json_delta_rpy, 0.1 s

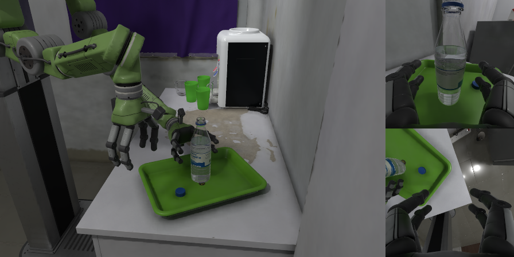R 464 -386 196, 0 0 -100, -37 -93 0, 79, tips 18 -48 147, 18 47 147, -18 48 147, -18 -47 147. L 597 -189 97, 58 -81 -11, -81 -59 1, 112, tips 18 64 147, 18 -64 147, -18 -64 147, -18 64 147. Camera 670 -964 551, -10 89 -43, 99 11 -1

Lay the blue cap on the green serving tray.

{"left": {"position": {"x": -6.0, "y": 7.3, "z": 2.5}, "grip": 0.91}}
